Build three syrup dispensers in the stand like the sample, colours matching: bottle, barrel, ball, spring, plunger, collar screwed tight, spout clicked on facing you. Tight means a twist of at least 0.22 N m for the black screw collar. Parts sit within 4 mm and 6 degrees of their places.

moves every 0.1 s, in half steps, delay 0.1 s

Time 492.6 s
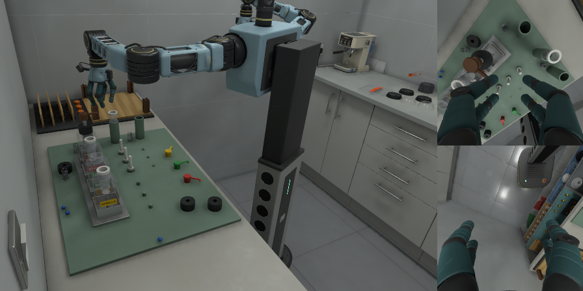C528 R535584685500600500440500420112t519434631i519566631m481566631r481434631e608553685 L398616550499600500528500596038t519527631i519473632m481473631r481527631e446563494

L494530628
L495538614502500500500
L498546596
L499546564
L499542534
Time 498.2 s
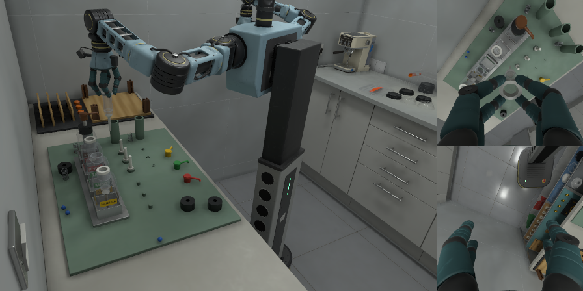C528 R536584685500600500440500420112t519434631i519566631m481566631r481434631e608553685 L413593509500600500529500596014t519516630i519485630m481485630r481516631e475562469

L486488367e543466483
L487506383r501487495e539456487
L489524411e531468490
L494536445e523478494
L498534474
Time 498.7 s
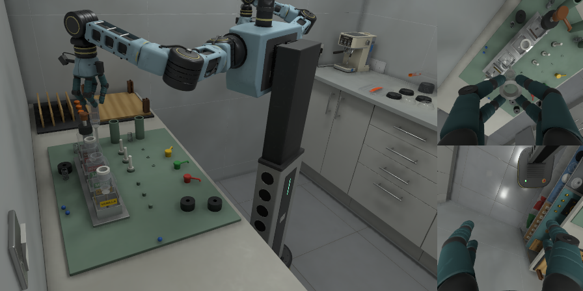C528 R536584684500600500440500420112t519434631i519566631m481566631r481434631e608553685 L410593485500600500529499596014t519516630i519485630m481485630r481516631e482556466

hold
L502510498
hold
hold
hold
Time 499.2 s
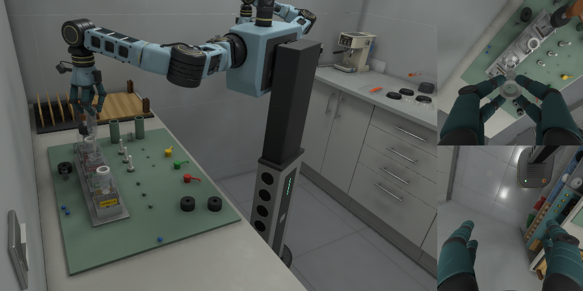C528 R535584685500600500440500420112t519434631i519566631m481566631r481434631e608553685 L410597484500600500529500596014t519516630i519485630m481485630r481516631e483555466

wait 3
L504498502
hold
hold
L502498500
Lt499495499i501511496m501510496r501487494
hold
